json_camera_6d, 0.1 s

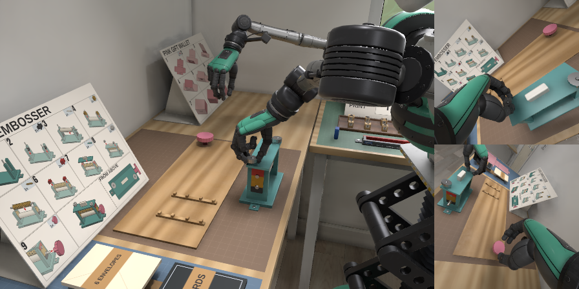R 26 -159 1252, -1 91 41, -58 33 -74, 28, tips 15 25 124, 23 69 126, 6 68 126, -10 40 66, -21 39 60. L 85 31 962, -1 91 40, 95 14 -29, 11, tips 18 -34 124, 24 -58 125, 6 -61 124, -10 -40 59, -21 -40 54. Base. Camera 1295, 1 -91 -42
{"right": {"position": [0.026, -0.159, 1.252], "rotation": [0.812, 0.247, -0.528, -0.583, 0.330, -0.742], "gripper": 0.028, "thumb": [0.015, 0.025, 0.124], "index": [0.023, 0.069, 0.126], "middle": [0.006, 0.068, 0.126], "ring": [-0.010, 0.040, 0.066], "little": [-0.021, 0.039, 0.060]}, "left": {"position": [0.085, 0.031, 0.962], "rotation": [0.323, -0.380, 0.867, 0.946, 0.136, -0.294], "gripper": 0.011, "thumb": [0.018, -0.034, 0.124], "index": [0.024, -0.058, 0.125], "middle": [0.006, -0.061, 0.124], "ring": [-0.010, -0.040, 0.059], "little": [-0.021, -0.040, 0.054]}, "base": [0.000, 0.000, 0.000]}

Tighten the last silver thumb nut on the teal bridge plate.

{"right": {"position": [0.025, -0.159, 1.252], "rotation": [0.812, 0.247, -0.528, -0.583, 0.331, -0.742], "gripper": 0.028, "thumb": [0.014, 0.024, 0.124], "index": [0.023, 0.069, 0.126], "middle": [0.006, 0.068, 0.126], "ring": [-0.010, 0.040, 0.066], "little": [-0.021, 0.039, 0.060]}, "left": {"position": [0.084, 0.032, 0.962], "rotation": [0.715, -0.281, 0.640, 0.699, 0.302, -0.649], "gripper": 0.000, "thumb": [0.015, -0.038, 0.123], "index": [0.024, -0.057, 0.125], "middle": [0.006, -0.059, 0.124], "ring": [-0.010, -0.042, 0.057], "little": [-0.021, -0.040, 0.053]}, "base": [0.000, 0.000, 0.000]}
